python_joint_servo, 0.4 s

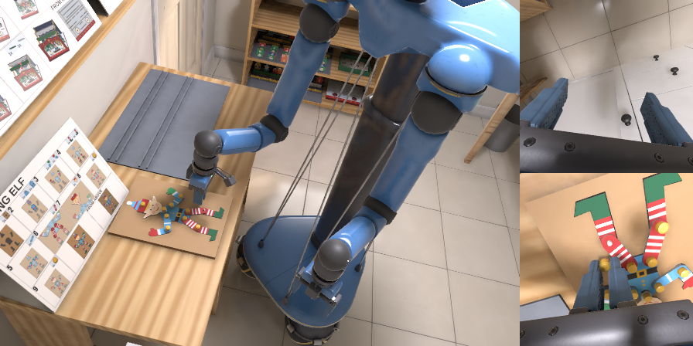R joints -11 13 105 -1 -113 64, 505 -133 56, 9 1 -100, 79 60 7, 13. L joints 15 -1 117 0 -114 0, 407 303 27, 3 1 -100, -26 97 0, 94. Torso joints 654. Base. Camera 964 578 1120, -47 -49 -74, -80 58 13
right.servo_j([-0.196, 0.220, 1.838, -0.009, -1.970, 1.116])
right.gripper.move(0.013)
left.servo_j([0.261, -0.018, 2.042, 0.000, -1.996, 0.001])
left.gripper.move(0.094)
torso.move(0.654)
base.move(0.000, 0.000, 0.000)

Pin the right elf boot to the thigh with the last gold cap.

right.servo_j([-0.235, 0.265, 1.737, 0.001, -1.986, 1.160])
right.gripper.move(0.000)
